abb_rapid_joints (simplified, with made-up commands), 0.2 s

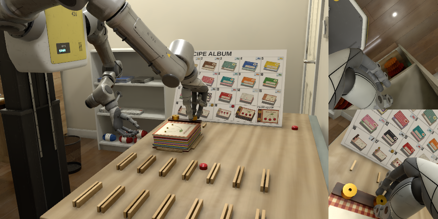R joints 93 42 -124 85 -13 20 101, 640 -46 924, 0 -1 -100, 21 98 -1, 15, tips 16 35 134, 26 66 135, 6 66 135, -11 47 60. L joints -14 51 -75 129 -36 -71 -93, 275 231 752, 94 0 -34, 34 0 94, 14, tips 16 -36 134, 25 -66 136, 6 -66 135, -11 -67 131. Torso joints 768. Base. Camera 915 -982 1198, -36 90 -25, 93 37 -4
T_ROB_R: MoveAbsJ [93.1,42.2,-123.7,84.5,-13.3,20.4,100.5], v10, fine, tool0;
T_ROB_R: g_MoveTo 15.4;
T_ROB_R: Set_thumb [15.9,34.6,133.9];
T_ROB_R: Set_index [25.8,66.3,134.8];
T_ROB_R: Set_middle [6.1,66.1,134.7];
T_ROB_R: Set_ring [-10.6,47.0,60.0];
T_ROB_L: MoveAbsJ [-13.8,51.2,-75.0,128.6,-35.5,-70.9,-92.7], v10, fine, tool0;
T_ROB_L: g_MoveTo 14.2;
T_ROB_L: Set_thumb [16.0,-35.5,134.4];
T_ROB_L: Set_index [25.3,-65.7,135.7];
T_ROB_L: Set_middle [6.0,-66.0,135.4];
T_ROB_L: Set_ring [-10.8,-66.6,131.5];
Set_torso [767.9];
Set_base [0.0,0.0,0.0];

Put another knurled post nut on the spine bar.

T_ROB_R: MoveAbsJ [100.1,41.0,-133.3,96.3,-6.6,-3.8,119.9], v300, fine, tool0;
T_ROB_R: g_MoveTo 0.2;
T_ROB_R: Set_thumb [12.9,50.6,128.9];
T_ROB_R: Set_index [24.4,59.5,132.8];
T_ROB_R: Set_middle [6.0,59.0,132.6];
T_ROB_R: Set_ring [-10.6,46.4,60.1];
T_ROB_L: MoveAbsJ [-13.7,51.2,-74.9,128.7,-35.4,-71.0,-92.7], v10, fine, tool0;
T_ROB_L: g_MoveTo 14.1;
T_ROB_L: Set_thumb [15.9,-35.6,134.4];
T_ROB_L: Set_middle [6.0,-65.9,135.3];
Set_base [0.1,-0.1,0.0];
